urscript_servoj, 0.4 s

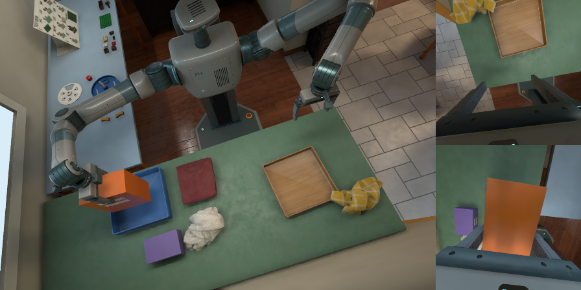R joints 111 73 -88 94 -82 111 -68, 518 -555 312, 0 0 -100, -100 0 0, 100. L joints -18 125 28 127 -59 75 -133, 427 358 297, 0 0 -100, 0 -100 0, 128. Torso joints 654. Base. Camera 870 -8 1244, -40 -5 -91, 23 96 -16
servoj([1.9373, 1.2823, -1.5334, 1.6415, -1.4316, 1.9444, -1.1850]) # right
rq_move(56) # right
servoj([-0.3076, 2.1817, 0.4827, 2.2165, -1.0355, 1.3122, -2.3243]) # left
rq_move(0) # left
set_torso([0.654])
set_base([0.000, 0.000, 0.0000])

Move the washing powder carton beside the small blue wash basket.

servoj([1.8916, 1.3104, -1.5666, 1.6831, -1.4525, 1.8683, -1.1823]) # right
rq_move(76) # right
servoj([-0.3073, 2.1779, 0.4797, 2.2201, -1.0402, 1.3102, -2.3229]) # left
set_torso([0.656])
set_base([0.000, 0.000, -0.0001])
